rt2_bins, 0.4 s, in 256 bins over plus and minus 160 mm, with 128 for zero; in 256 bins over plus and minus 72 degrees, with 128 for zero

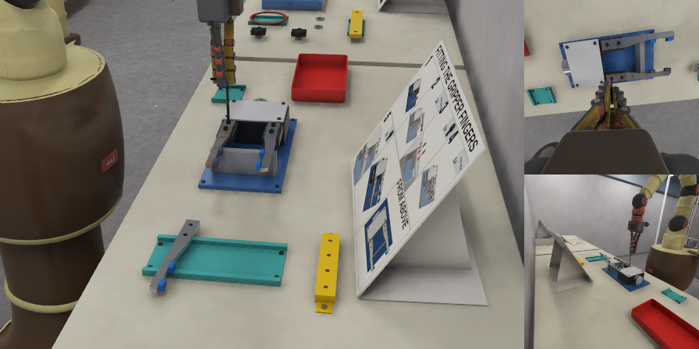R 443 69 170, 3 1 -100, 15 -99 -1, 4. Base. Camera 984 -1097 691, -32 80 -50, 93 36 -1

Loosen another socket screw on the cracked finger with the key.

0 128 126 127 128 127 154 255 128 128 128
